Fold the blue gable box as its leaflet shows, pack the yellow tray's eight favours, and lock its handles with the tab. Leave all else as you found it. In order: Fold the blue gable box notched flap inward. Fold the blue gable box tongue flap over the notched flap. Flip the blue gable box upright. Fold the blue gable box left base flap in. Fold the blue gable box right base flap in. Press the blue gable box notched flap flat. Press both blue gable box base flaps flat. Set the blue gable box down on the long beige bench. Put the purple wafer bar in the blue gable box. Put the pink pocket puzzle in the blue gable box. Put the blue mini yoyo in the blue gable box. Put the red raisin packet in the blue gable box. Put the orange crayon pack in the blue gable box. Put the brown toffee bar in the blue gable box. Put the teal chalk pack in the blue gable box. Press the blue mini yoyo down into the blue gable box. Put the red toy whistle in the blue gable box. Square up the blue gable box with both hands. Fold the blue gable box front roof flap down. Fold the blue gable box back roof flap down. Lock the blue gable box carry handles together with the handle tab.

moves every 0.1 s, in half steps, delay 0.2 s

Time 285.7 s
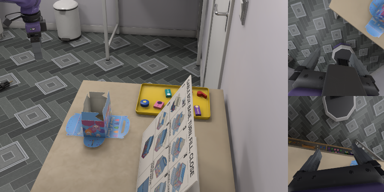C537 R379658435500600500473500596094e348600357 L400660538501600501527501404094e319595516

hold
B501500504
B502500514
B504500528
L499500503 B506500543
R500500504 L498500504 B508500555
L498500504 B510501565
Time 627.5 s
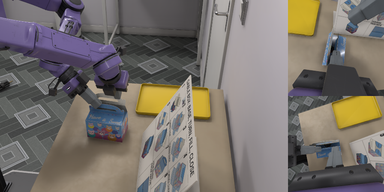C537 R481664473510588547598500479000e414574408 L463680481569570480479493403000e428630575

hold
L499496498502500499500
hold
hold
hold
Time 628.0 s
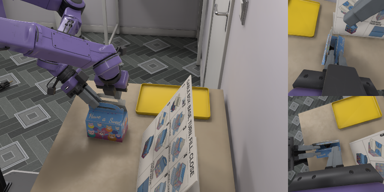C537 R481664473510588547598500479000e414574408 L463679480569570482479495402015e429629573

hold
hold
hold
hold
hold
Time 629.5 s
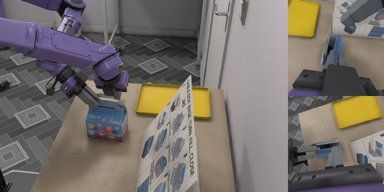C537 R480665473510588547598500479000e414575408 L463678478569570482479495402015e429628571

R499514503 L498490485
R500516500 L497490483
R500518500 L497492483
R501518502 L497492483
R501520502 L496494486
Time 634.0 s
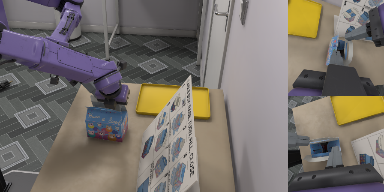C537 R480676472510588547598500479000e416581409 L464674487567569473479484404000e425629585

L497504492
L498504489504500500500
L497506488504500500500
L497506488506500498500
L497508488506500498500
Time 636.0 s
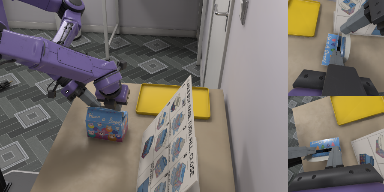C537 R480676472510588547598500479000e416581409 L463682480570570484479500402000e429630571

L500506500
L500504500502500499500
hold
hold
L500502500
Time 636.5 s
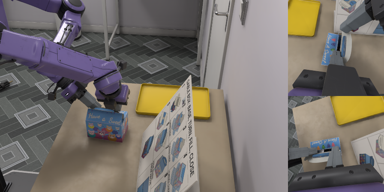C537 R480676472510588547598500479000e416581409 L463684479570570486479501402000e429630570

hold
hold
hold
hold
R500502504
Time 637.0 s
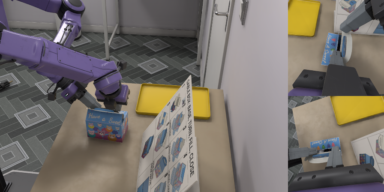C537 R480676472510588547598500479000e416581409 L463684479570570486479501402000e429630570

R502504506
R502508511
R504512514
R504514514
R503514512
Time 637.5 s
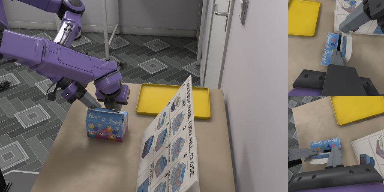C537 R481677474510588547598500479000e417582410 L463684479570570486479501402000e429630570

R502514511
R502512506
R501510502
R501506497e498508494
R498504494
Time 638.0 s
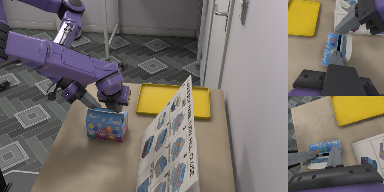C537 R481680476510588547598500479000e418584412 L463684479570570486479501402000e429630570

R497500492
hold
hold
R498500497
L500502500
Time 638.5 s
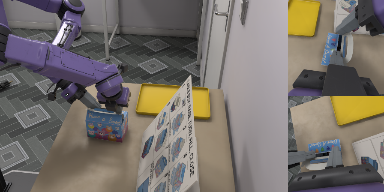C537 R481680475510588547598500479000e418585411 L463684479570570486478501402000e429630570

L500504500
hold
hold
hold
hold
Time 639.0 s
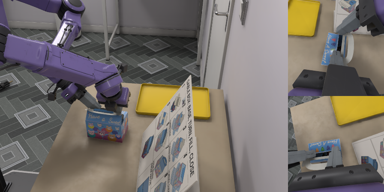C537 R481680474510588547598500479000e418584411 L463684479570570485478501402000e429631570

hold
hold
hold
hold
L500500500
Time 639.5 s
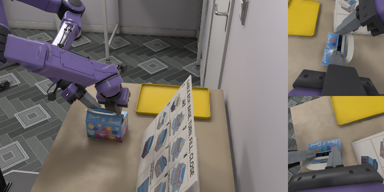C537 R481680474510588547598500479000e418584411 L463684479570570485478501402000e429631570

L500498500
R501500497 L500496500
R500500496
L498498501
R500500496
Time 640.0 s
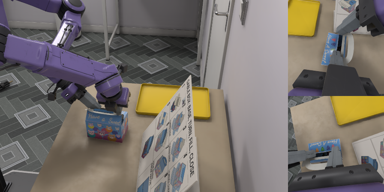C537 R481680474510588547598500479000e418584410 L463684479570570486478501402000e429630570

hold
L500502500
L500504500
hold
L500504500
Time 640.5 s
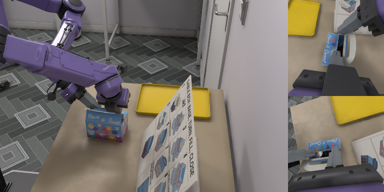C537 R481680473510588547598500479000e417584410 L463684479570570486479502402000e429630570

hold
hold
hold
hold
hold
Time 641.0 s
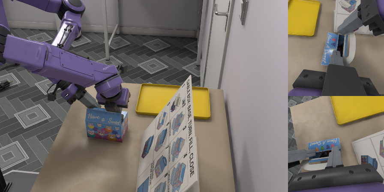C537 R481680473510588547598500479000e417584410 L463684479570570486479502402000e429630569

hold
hold
hold
hold
hold
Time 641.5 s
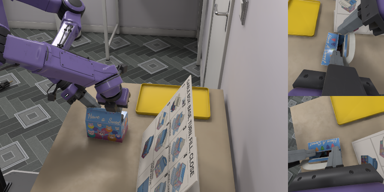C537 R481680474510588547598500479000e417584410 L463684479570570486479502402000e429630569

hold
hold
hold
hold
hold
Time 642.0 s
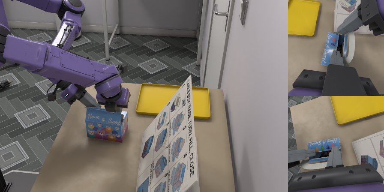C537 R481680474510588547598500479000e417584410 L463684479570570486479502402000e429630569

hold
L500502500502500499500
R499500503
hold
hold
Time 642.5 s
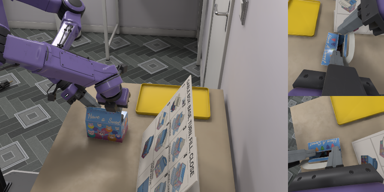C537 R481680474510588547598500479000e418584410 L463684479570570486479502402000e429630569

R501500502
hold
hold
hold
hold
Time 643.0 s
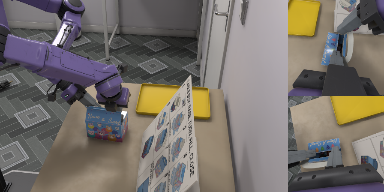C537 R481680474510588547598500479000e418584411 L463684479570570486479502402000e429630569

L500498500
hold
hold
hold
hold
hold
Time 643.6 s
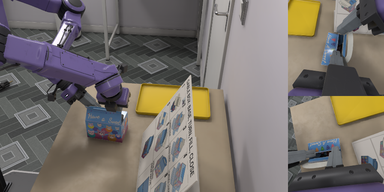C537 R481680474510588547598500479000e418584411 L463684479570570486479502402000e429630569

hold
hold
hold
hold
hold
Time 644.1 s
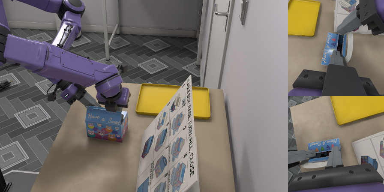C537 R481680474510588547598500479000e418584411 L463684479570570486479502402000e429630569

hold
hold
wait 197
R500498500 L500498500
R499496498 L500494500
R499494498 L501490502
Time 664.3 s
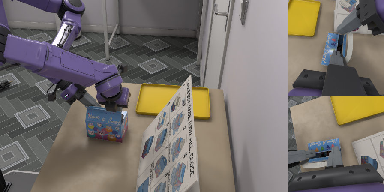C537 R481680474510588547598500479000e418584411 L463684479570570486479502402000e429630569

R500492496 L501488502
R500492496 L501486502
R500490496 L501486502
R498490497 L500486504e499498503
R498490497 L500486504
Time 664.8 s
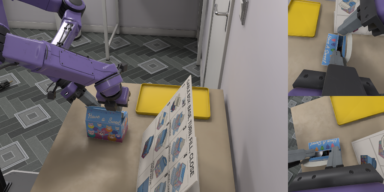C537 R481678473510588547598500479000e417583410 L463681479570570486479502402000e430629569

R498490497 L500486504
R500492496 L500488504
R500492496 L500488504
L500490504500500500514
R499496498
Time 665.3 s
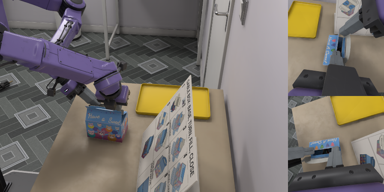C537 R480677472510588547598500479000e417582409 L463679480570570486478502402000e430628571

hold
hold
hold
hold
hold
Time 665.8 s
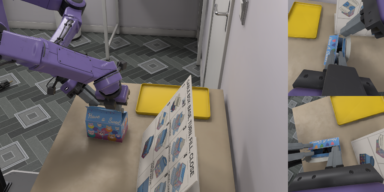C537 R480676472510588547598500479000e416582409 L463678481570570486478502402014e430628571

hold
hold
hold
hold
hold
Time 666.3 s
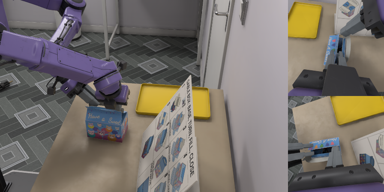C537 R480676472510588547598500479000e416582409 L463678481570570486478502402014e430628571

hold
hold
L496496500
L491490501500500500506
L485484502
L481482503
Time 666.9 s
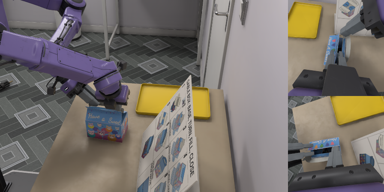C537 R480676472510588547598500479000e416582409 L463678481570570486478502402014e430627571

L478482502498500501500
L478482502498498501504
L481482503
L485484502498500501500
L489490502e498502504
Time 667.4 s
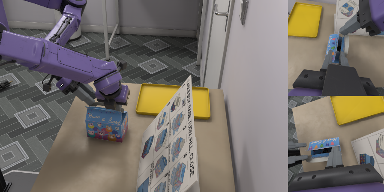C537 R480676472510588547598500479000e416582409 L459675481570570486479501402024e431625571

hold
hold
hold
hold
R501498502
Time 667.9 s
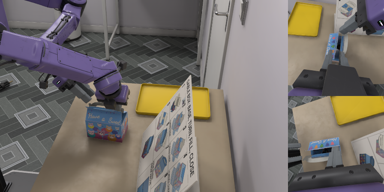C537 R480676472510588547598500479000e416582409 L457673481570570485478501402024e431625572

R500496504
R502496506
R501494509
R502494511
R502494511
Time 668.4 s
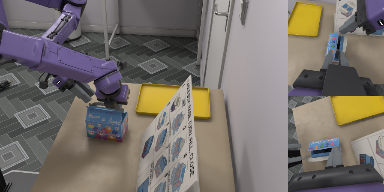C537 R480676473510588547598500479000e417581409 L457673481570570485479501402024e431625572

R502496511
R502496511
R503498512
R502498511
R503500508
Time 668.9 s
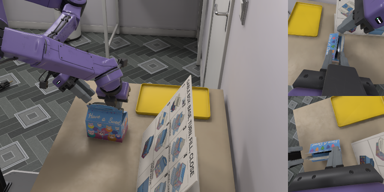C537 R481675475510588547598500479000e417581411 L457673481570570485479501402024e431625572

R502500506
hold
hold
hold
hold
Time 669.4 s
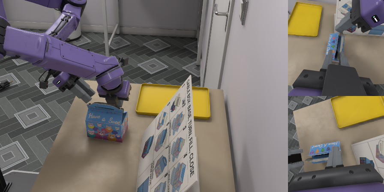C537 R481675476510588547598500479000e418581412 L457673481570570485479501402024e431625572

hold
hold
R500496500 L501506497500500500505
R499492503 L502514496500500500507
R500488504 L503522493
